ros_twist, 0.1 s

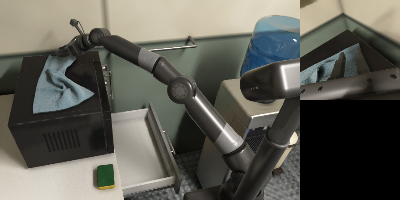R 701 657 1242, 41 80 -44, 89 -45 1, 26. Camera -358 540 1824, 73 -22 -65, -25 -97 4

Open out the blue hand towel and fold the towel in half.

twist: {linear: {x: -0.053, y: -0.082, z: 0.103}, angular: {x: 0.00, y: 0.00, z: 0.00}}
gripper: {position: 0.026}
